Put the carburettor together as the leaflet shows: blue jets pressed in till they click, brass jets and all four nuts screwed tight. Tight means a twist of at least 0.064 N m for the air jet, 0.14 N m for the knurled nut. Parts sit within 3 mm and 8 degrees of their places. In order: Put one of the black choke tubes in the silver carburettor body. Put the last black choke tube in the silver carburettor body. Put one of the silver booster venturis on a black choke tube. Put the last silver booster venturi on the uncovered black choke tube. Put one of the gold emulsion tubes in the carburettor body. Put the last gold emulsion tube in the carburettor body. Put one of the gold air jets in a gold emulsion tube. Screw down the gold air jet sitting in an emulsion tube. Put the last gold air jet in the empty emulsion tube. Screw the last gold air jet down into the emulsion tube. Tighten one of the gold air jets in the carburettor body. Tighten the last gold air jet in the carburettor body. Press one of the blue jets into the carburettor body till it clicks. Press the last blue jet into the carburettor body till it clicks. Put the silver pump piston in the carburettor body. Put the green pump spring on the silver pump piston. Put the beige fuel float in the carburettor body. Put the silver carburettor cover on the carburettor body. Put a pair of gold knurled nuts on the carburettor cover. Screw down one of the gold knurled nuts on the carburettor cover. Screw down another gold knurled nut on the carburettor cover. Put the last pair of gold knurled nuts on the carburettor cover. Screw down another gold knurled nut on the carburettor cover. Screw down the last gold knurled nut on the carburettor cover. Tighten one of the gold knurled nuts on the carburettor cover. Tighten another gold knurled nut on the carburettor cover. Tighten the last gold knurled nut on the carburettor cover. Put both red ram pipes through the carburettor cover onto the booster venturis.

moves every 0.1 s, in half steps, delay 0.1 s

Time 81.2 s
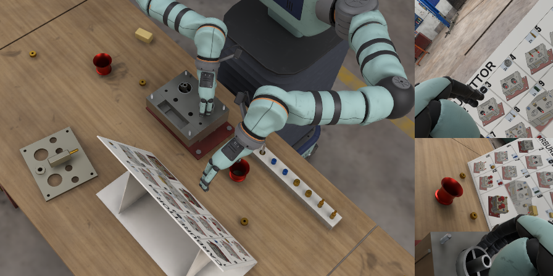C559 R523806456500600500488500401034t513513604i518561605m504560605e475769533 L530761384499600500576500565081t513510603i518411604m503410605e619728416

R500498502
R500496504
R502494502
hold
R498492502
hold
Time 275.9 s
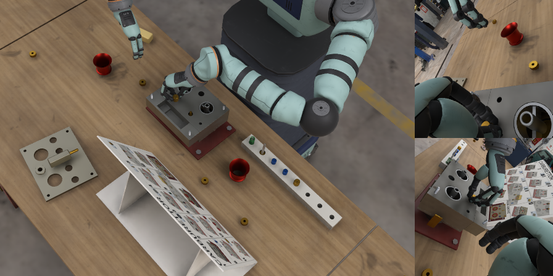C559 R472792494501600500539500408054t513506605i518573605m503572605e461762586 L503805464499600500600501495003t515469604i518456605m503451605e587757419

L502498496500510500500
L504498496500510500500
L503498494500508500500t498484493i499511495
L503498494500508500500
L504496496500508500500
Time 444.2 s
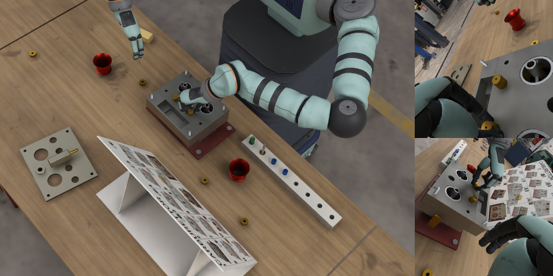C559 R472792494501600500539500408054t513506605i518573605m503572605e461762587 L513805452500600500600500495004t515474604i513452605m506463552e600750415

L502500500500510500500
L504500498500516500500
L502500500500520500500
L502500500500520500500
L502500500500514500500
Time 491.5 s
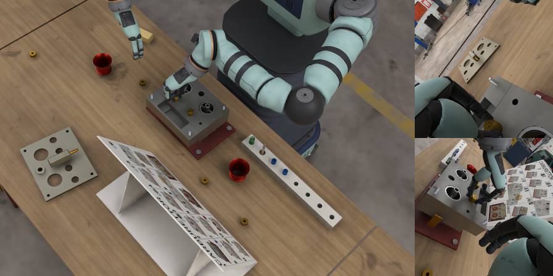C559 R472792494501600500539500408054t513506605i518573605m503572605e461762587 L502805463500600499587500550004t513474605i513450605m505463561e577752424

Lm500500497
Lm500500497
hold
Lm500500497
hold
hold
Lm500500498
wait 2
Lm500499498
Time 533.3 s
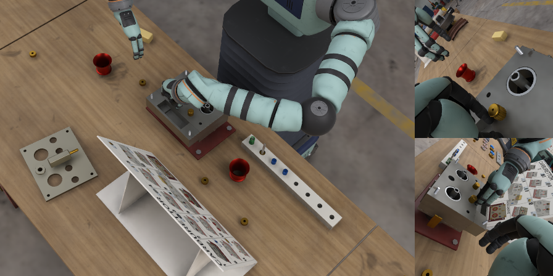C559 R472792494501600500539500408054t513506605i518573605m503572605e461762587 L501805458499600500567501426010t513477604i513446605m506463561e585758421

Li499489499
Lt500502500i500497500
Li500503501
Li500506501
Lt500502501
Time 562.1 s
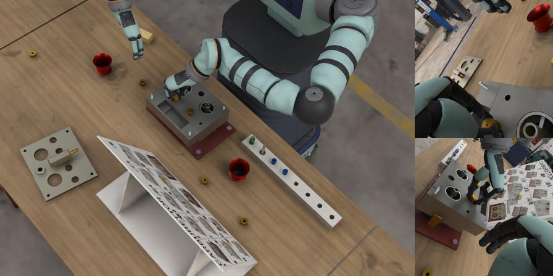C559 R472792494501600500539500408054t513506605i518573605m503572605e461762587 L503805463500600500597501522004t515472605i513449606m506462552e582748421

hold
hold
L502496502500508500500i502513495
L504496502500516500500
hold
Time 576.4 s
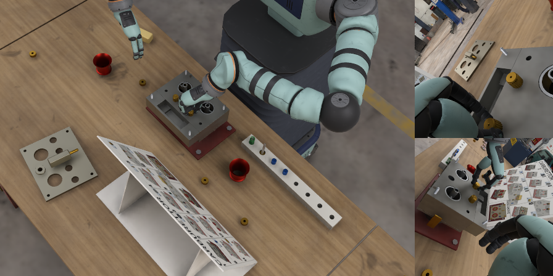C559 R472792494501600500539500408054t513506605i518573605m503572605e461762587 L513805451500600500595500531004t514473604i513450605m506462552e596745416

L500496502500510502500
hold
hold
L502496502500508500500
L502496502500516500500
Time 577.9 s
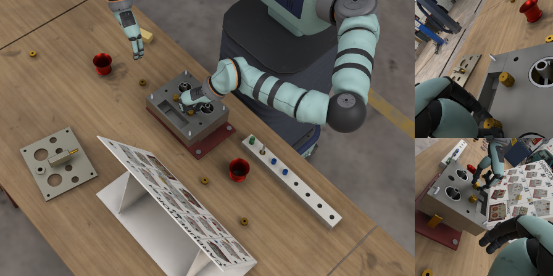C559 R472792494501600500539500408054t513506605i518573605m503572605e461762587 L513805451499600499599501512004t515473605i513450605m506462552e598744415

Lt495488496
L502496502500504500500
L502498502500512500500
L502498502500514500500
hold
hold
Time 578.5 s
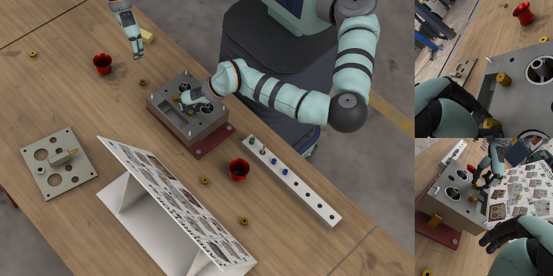C559 R472792494501600500539500408054t513506605i518573605m503572605e461762587 L513805451499600499600501505004t515472604i513449605m506462552e599744415

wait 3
L502498502
hold
Lt494488495
hold
hold
L502498502t497494498i501506498
Lt500500501i500501500
Lt500501500i500499500
Lt500502500i500499500
Lt500502500i500498500
Lt500503500i500498500
Lt499507500i500494500m500501504
Lm500501505
Lt498504500
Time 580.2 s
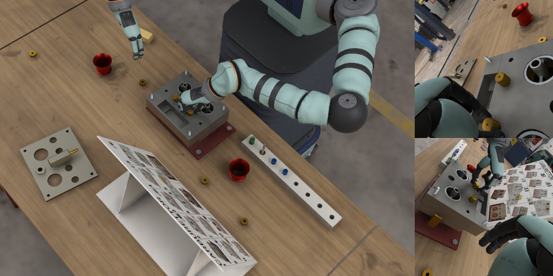C559 R472792494501600500539500408054t513506605i518573605m503572605e461762587 L513805451499600500600501504012t514478605i513444605m506463554e599744415

Lm499500505
Lm499500505
hold
Lm500500502
Lm500500501
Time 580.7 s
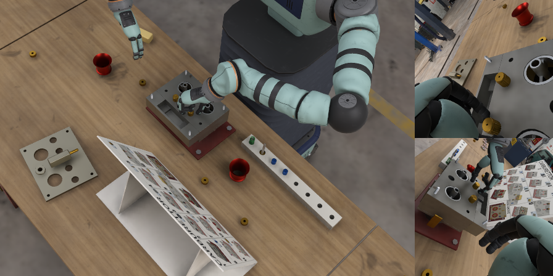C559 R472792494501600500539500408054t513506605i518573605m503572605e461762587 L513805451499600500600501504016t513481605i513441605m505464562e599744415

Lm500500501
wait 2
L502488502
L502478502
L504466500
L512460497500498500500
L533474487500494500500
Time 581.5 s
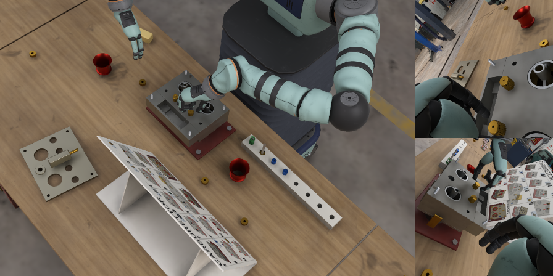C559 R472792494501600500539500408054t513506605i518573605m503572605e461762587 L514800451499600499600501505016t513481605i513441605m505464562e601740415

L554490474500488500500
L573496464500482500500
L586496461500480498500
L590500460502478498500
L590504459502478500500
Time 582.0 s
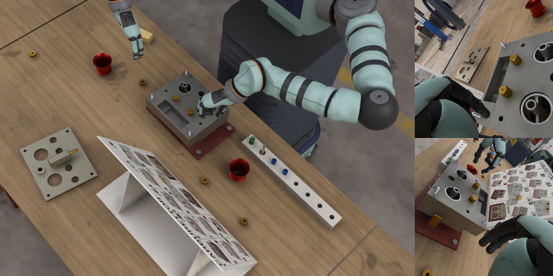C559 R472792494501600500539500408054t513506605i518573605m503572605e461762587 L531798442499600499598501519016t513481605i513441605m505464562e622737414

L592504456500478500500
L594504454500478498500
L592502454500478498500
L590498459500478498500
L590500459500478498500
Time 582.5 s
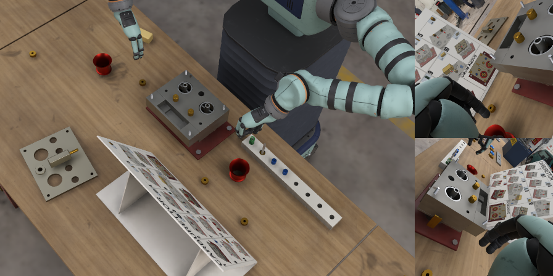C559 R472792494501600500539500408054t513506605i518573605m503572605e461762587 L556799430499600500592501539016t513481605i513441605m505464562e649731423

L588506459500476498500
L582516459500478498500
L575526462500482500500
L550546475500488500500
L523562492
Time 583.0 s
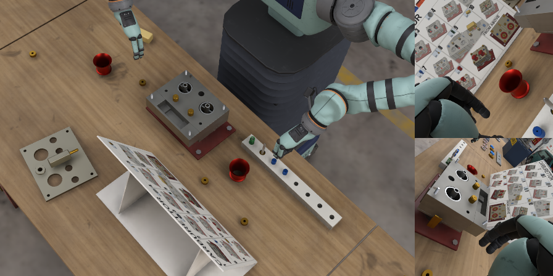C559 R472792494501600500539500408054t513506605i518573605m503572605e461762586 L578805419499600500583501556016t513481605i513441605m505464562e662725434

L506562499
L500550500
L500538502
L500530504
L498522504
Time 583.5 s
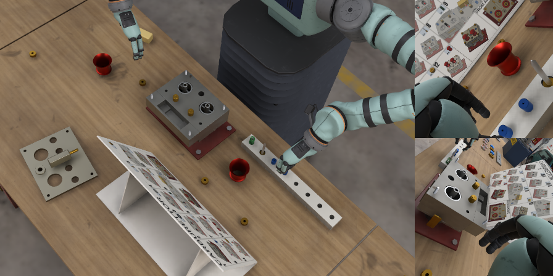C559 R472792494501600500539500408054t513506605i518573605m503572605e461762586 L579820418500600500582500557016t513481605i513441605m505464562e658732428

L500518502
L500512502
L500504502
L500500502
hold
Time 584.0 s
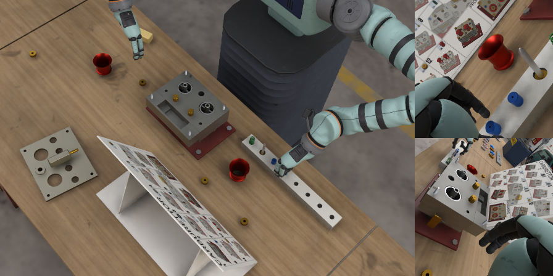C559 R472792494501600500539500408054t513506605i518573605m503572605e461762586 L579824418500600500582500557016t513481605i513441605m505464562e657734427

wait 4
L500496500
hold
hold
hold
Lt500495500i500504500
hold
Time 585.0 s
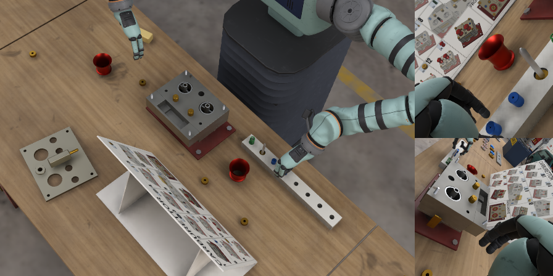C559 R472792494501600500539500408054t513506605i518573605m503572605e461762586 L579824418500600500582501557015t513480605i513441605m505464562e657734427

L502496504t500495500i500504500
Lt500495500i500504500
Li500504500
Lt500496500i500504500
Lt500495500i500504500
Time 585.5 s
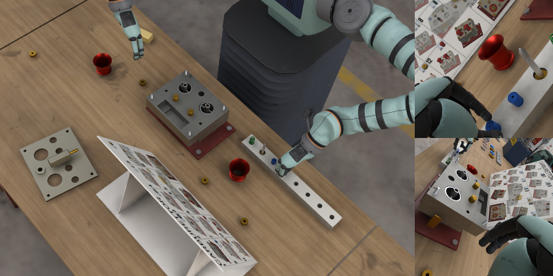C559 R472792494501600500539500408054t513506605i518573605m503572605e461762586 L579823418500600500582501557005t513473605i513447605m505464562e657734427

Lt499497500i500504500
Lt499500500i500505500
Lt500495498i500504499
Lt501490496i501507497m500500498
Lt502485495i502510496m500500497
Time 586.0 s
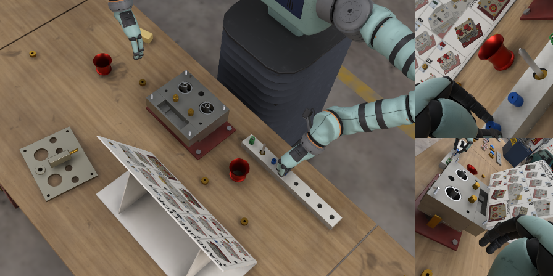C559 R472792494501600500539500408054t513506605i518573605m503572605e461762586 L579823418500600500582500557003t513472604i513450605m505464562e657734427

hold
Lt501488496i502511496m500500497
Lm500500497
hold
hold
Lm500500497
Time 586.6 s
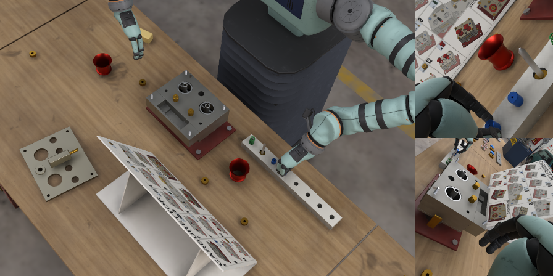C559 R472792494501600500539500408054t513506605i518573605m503572605e461762586 L579824418500600500582500557002t513471604i513450605m505463557e657734427

hold
hold
Lm500499498
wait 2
L500490502
L500482502
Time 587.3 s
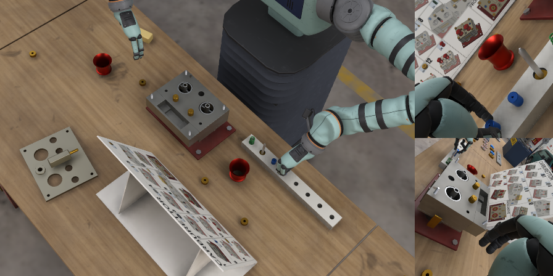C559 R472792494501600500539500408054t513506605i518573605m503572605e461762586 L579823418500600500582500557002t513471604i513450605m505462553e657734427

L502476502
L502474502
L500474500
L500472500
L498464504
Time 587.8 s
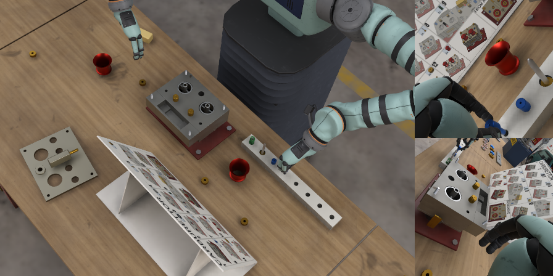C559 R472792494501600500539500408054t513506605i518573605m503572605e461762586 L579817418500600500582501557002t513471604i513450605m505462553e659730430

L497456506
L497442506
L497428506
L489418509
L478420516
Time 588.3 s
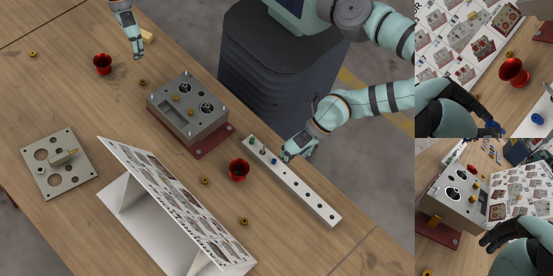C559 R472792494501600500539500408054t513506605i518573605m503572605e461762586 L578802419500600499582501557002t513470604i513450605m505462553e663723435

L455442529500504500500
L432466539502506500500
L418484547502506500500
L415492551500506500500
L417496555498506500500t502489497m500500499
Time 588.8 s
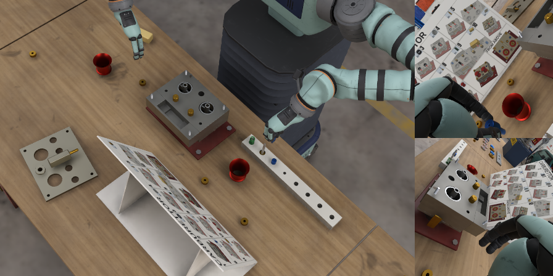C559 R472792494501600500539500408054t513506605i518573605m503572605e461762586 L561792429500600500584500554002t513470604i513450605m505462553e649730423

L419496557498506502500
L419498557500506502500e387528461
L419498557500506502500
L417500553500506500500
L417500551500508500500
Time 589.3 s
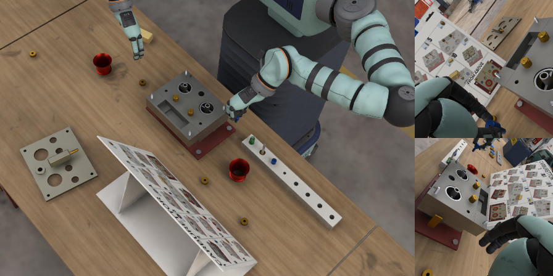C559 R472792494501600500539500408054t513506605i518573605m503572605e461762586 L538792444500600500587500549002t514471604i513450605m505462552e617737414

L419500551500508502500
L419498553500506502500
L417496553500506502500
L415496551500506502500
L421500548500506502500
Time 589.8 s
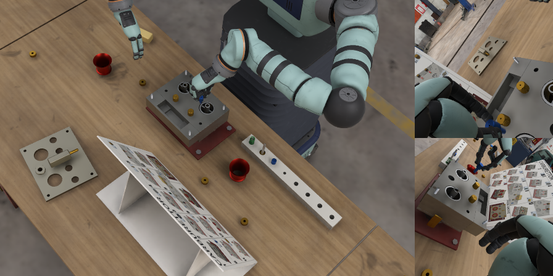C559 R472792494501600500539500408054t513506605i518573605m503572605e461762586 L515792458501600500590499543002t514471604i513450605m505462552e588741418

L428502544500506502500
L442500538
L453498531500504504500
L466504522
L479512514500502502500
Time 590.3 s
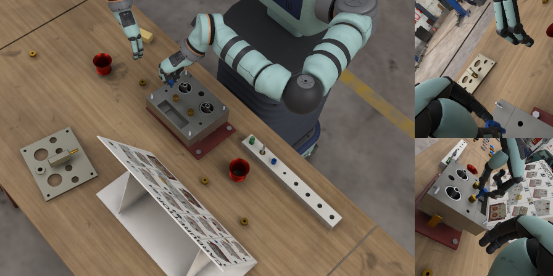C559 R472792494501600500539500408054t513506605i518573605m503572605e461762587 L497793469500600500592500539002t514471604i513450605m505462552e572743427

L491516507
L500516502
L504510500
L504506500
hold
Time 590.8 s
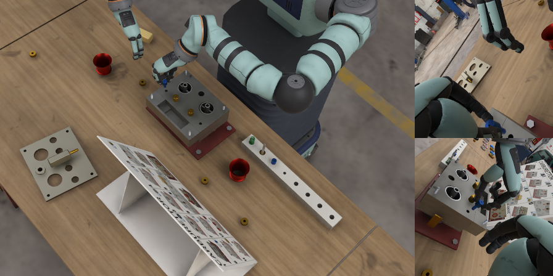C559 R472792494501600500539500408054t513506605i518573605m503572605e461762587 L495797470500600500592500539002t514471604i513450605m505462552e571746428

hold
hold
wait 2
L506496499
hold
L504498500
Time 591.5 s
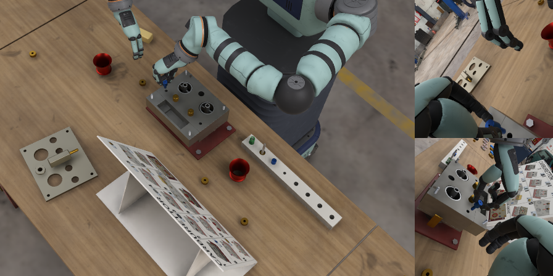C559 R472792494501600500539500408054t513506605i518573605m503572605e461762587 L495797470500600500592500539002t514471604i513450605m505462552e571746427

hold
hold
L504500500502500500500
L506504497504500502500
L508506497504500502500
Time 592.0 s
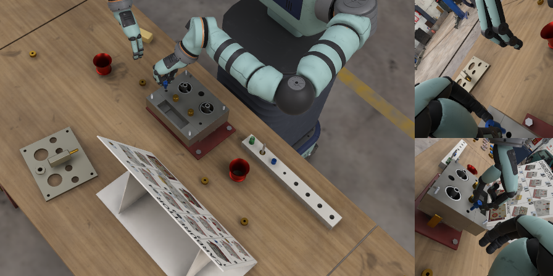C559 R472792494501600500539500408054t513506605i518573605m503572605e461762587 L496798470499600501592500539002t514471604i513450605m505462552e572747427

L508508499504500502500
L506506499
L504504500502500500500
hold
L502498500
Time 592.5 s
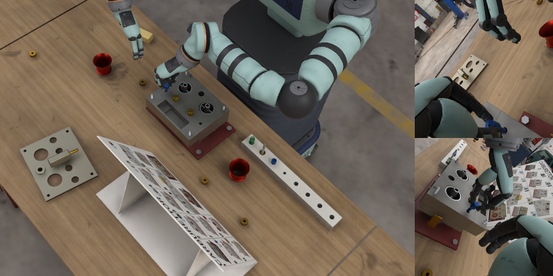C559 R472792494501600500539500408054t513506605i518573605m503572605e461762587 L496801470499600504592499539002t514471604i513450605m505462552e573749426

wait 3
L502498500
L502500500
L502502500
L502504500
L502506502
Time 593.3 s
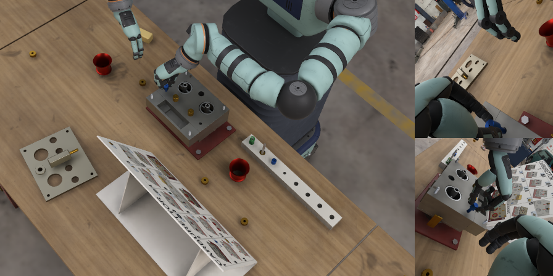C559 R472792494501600500539500408054t513506605i518573605m503572605e461762587 L496802469499600504592499539002t514471604i513450605m505462552e573750426

L502506502
L502506500
L502506500
L504506500
L504504500
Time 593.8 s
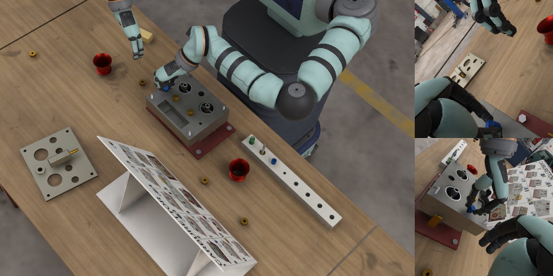C559 R472792494501600500539500408054t513506605i518573605m503572605e461762587 L496804470499600504592499539002t514471605i513450605m505462552e573751426

L502504500
L502504500
L502496500
hold
hold
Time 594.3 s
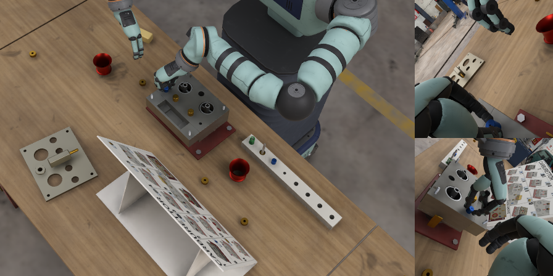C559 R472792494501600500539500408054t513506605i518573605m503572605e461762586 L496805470499600504592499539002t514471605i514450605m505462552e573752426

L504496498
Lt499488496
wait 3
L504498500
L502500500
hold
L504500500
L504502500
hold
hold
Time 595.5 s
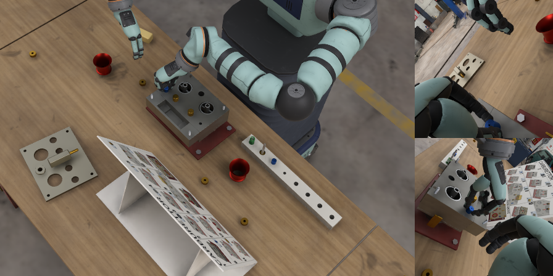C559 R472792494501600500539500408054t513506605i518573605m503572605e461762586 L496805470499600504592499539002t514471605i513450605m505462552e573752426

L502498500
hold
L504498500
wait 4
L504496500
hold
L502496500
L502494500
hold
hold
Lt500491497i501508497
Lt500497499i500503499
Lt500501500i500499500
Lt500501500i500499500
Lt500501500i500498500
L504496500t500502500i500498500
Lt500507500i500494500m500500501
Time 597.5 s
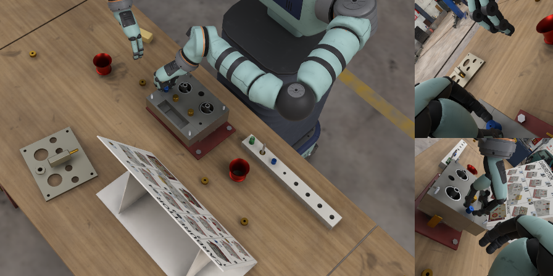C559 R472792494501600500539500408054t513506605i518573605m503572605e461762587 L496804470499600504592499539006t514474605i513448605m505462552e573752426

Li500494500m500500502
Lm500502506
Lt499502499m500501507
Lm500501506
Lm500499505
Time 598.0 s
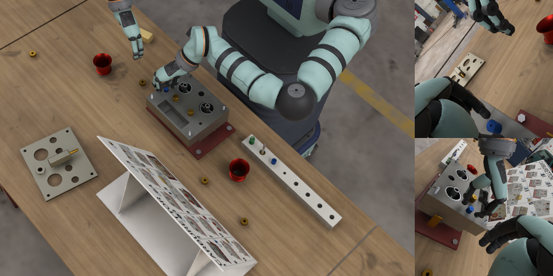C559 R472792494501600500539500408054t513506605i518573605m503572605e461762587 L496804470499600504592499539014t513480604i513442605m505464559e573752426

Lt500501500m500500502
Lm500500502
Lm500500501
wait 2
L502490500
L502480500
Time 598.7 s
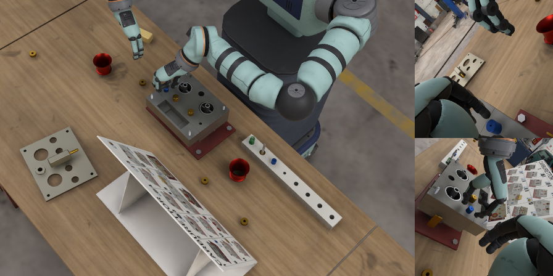C559 R472792494501600500539500408054t513506605i518573605m503572605e461762587 L496804470499600504592499539015t513480604i513442605m505464562e573751426

L504468500
L510462495
L527472485500498500500
L548484475500496500500
L567492465500496500500
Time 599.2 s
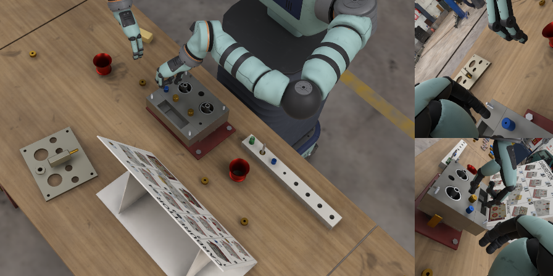C559 R472792494501600500539500408054t513506605i518573605m503572605e461762587 L501797467499600504592499540015t513480604i513441605m505464562e578746423

L582494457500494500500
L591496450498494498500
L593498446498494498500
L593502448500492498500
L590504453500492498500
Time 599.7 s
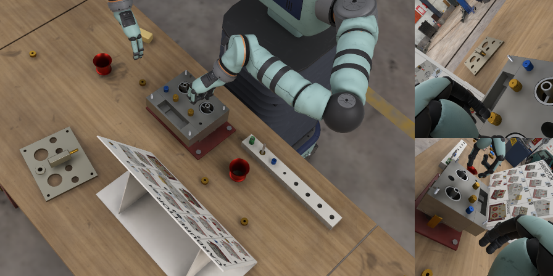C559 R472792494501600500539500408054t513506605i518573605m503572605e461762587 L524797453498600503589500545015t513480604i513441605m505464562e603744414

L586500453498494498500
L585498451498494498500
L587500449500492498500
L587500451500492498500
L574498458498494498500
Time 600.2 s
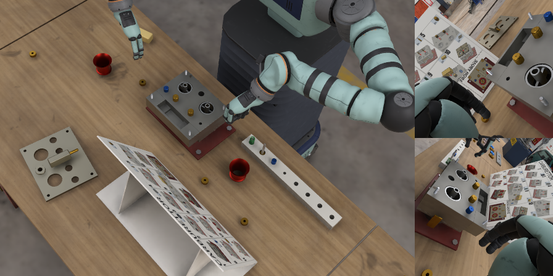C559 R472792494501600500539500408054t513506605i518573605m503572605e461762587 L548797439498600502586500551015t513480604i513441605m505464562e633739416

Re500500496 L557496466500496498500e575504524
Re500500496 L549496469500496498500e571530525
L558500462498494498500e576510532
L574502454498494498500e577456548
L574514458498494500500
